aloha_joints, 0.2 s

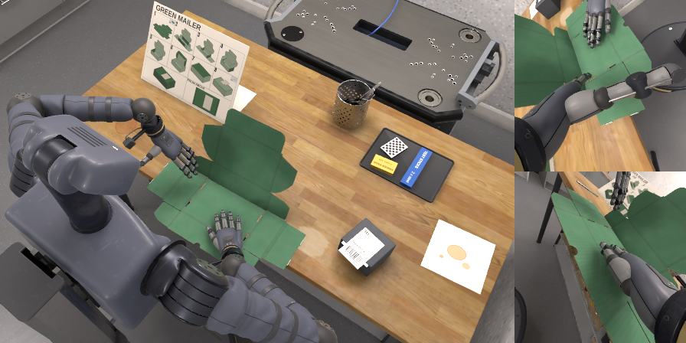R joints 27 47 -89 117 -14 -37 60, 331 -54 718, 15 15 -98, 67 71 21, 29, tips 55 104 74, 27 143 98, 4 154 102, -17 144 99, -40 123 85. L joints 50 62 -71 112 77 -65 -33, 413 253 830, -6 31 -95, -19 93 31, 96, tips 122 -2 32, 27 -143 97, 4 -153 102, -18 -145 97, -38 -123 85. Torso joints 707. Base. Camera -102 -491 2063, 45 32 -83, 59 -81 0
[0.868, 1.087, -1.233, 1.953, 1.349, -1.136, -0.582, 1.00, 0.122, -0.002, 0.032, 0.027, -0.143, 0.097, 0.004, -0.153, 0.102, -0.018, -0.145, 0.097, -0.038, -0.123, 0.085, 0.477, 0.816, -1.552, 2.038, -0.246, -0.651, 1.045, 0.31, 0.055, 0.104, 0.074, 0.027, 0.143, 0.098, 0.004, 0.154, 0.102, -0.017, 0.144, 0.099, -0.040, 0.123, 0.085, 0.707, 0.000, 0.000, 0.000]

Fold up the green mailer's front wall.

[0.932, 0.914, -1.305, 1.966, 1.213, -1.264, -0.359, 1.00, 0.122, 0.000, 0.031, 0.027, -0.143, 0.097, 0.004, -0.153, 0.102, -0.018, -0.145, 0.097, -0.038, -0.122, 0.086, 0.517, 0.797, -1.586, 2.014, -0.146, -0.692, 1.014, 0.15, 0.055, 0.104, 0.074, 0.026, 0.141, 0.100, 0.002, 0.137, 0.116, -0.017, 0.142, 0.100, -0.040, 0.123, 0.085, 0.707, 0.000, 0.000, 0.000]
